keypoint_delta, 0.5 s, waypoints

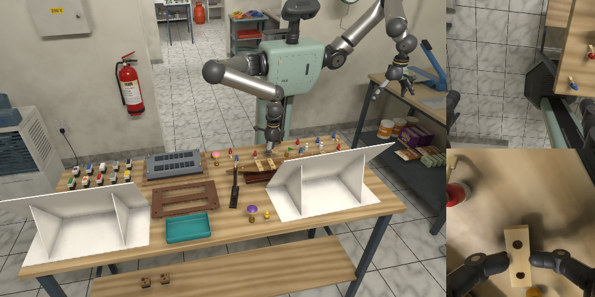R 210 833 1129, 0 100 0, 37 0 93, 18, tips 0 -20 128, 23 91 138, 0 16 130, -23 92 138. L 749 584 1201, 0 100 0, -98 0 -20, 126, tips 0 76 145, 23 -102 129, 0 -74 147, -23 -102 129. Base. Camera 850, -2 58 81, 100 3 0

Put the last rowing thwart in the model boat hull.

R508420495502499513496500483t500503499i500500500m500495498r500500500 L500500500t500500500i500499499r500499499 B500500500
